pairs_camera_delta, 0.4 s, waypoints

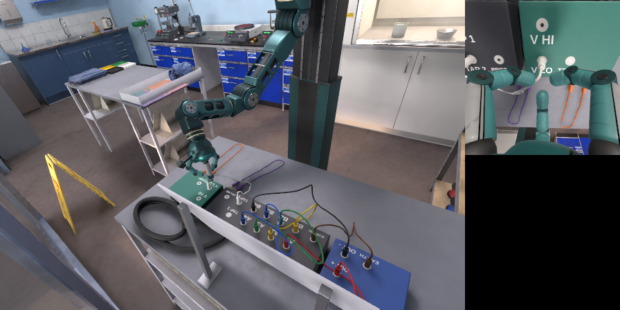R -92 76 866, 14 80 59, -39 -50 77, 24, tips 0 -20 136, 18 10 136, -18 10 137. Base. Camera 1503, -12 -79 -60

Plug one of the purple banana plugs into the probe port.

position x=+11 y=-34 z=+16 rotation rx=+6.0 ry=+6.5 rz=+6.1 grip=-1 thumb thumb_x=+0 thumb_y=+0 thumb_z=+0 index index_x=+0 index_y=+0 index_z=+0 middle middle_x=+0 middle_y=+0 middle_z=+0
